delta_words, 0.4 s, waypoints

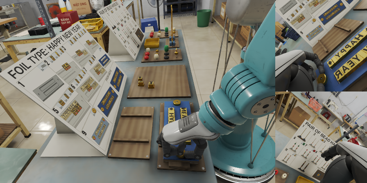R 79 60 954, 0 100 0, -92 0 38, 96, tips 15 -12 123, 21 106 124, 4 106 125. L 55 366 248, 0 100 0, 99 0 -12, 7, tips 10 -31 107, 26 -62 108, 6 -44 71. Base. Camera 379, -7 56 82, 99 13 0

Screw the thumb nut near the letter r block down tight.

R right 0 tipaway 0 L near 1 open 1t494501500i505498500m500500500 B500500500
